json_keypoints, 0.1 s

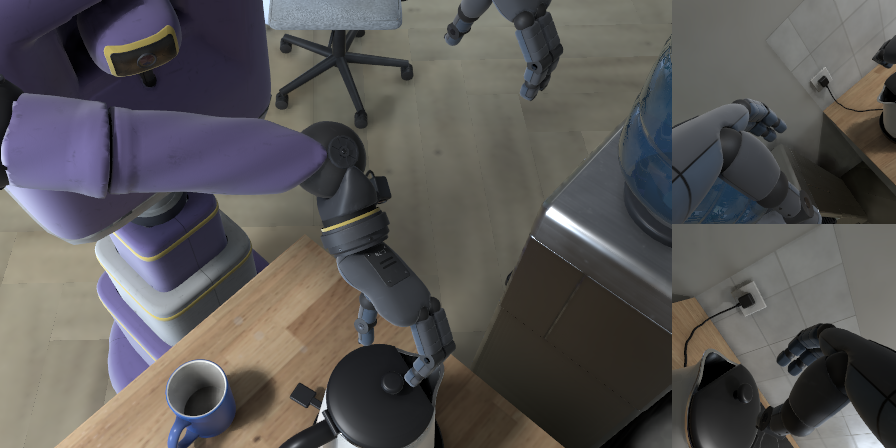R 639 -62 296, 23 -40 -89, 97 5 23, 52, tips 17 6 106, 26 74 107, 7 74 107. L 540 192 450, 0 0 -100, -100 0 0, 83, tips 17 11 104, 26 -92 107, 7 -92 107. Camera 778 -282 901, -39 40 -83, 72 69 -1
{"right": {"points": [611.3, -13.9, 402.4, 604.3, -63.9, 287.7, 674.5, -60.2, 304.6], "thumb": [16.8, 6.0, 105.6], "index": [26.3, 74.0, 106.7], "middle": [7.2, 74.0, 106.7]}, "left": {"points": [540.0, 192.2, 570.1, 488.4, 192.1, 450.2, 591.0, 192.2, 449.9], "thumb": [16.7, 10.8, 104.2], "index": [26.3, -91.8, 106.6], "middle": [7.2, -91.8, 106.6]}}

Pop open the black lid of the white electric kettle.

{"right": {"points": [610.6, -7.1, 399.9, 600.1, -59.4, 286.5, 669.9, -60.2, 303.2], "thumb": [17.0, 5.7, 105.6], "index": [26.3, 73.9, 106.8]}, "left": {"points": [539.8, 192.2, 570.0, 488.3, 192.1, 450.1, 590.9, 192.3, 450.0]}}
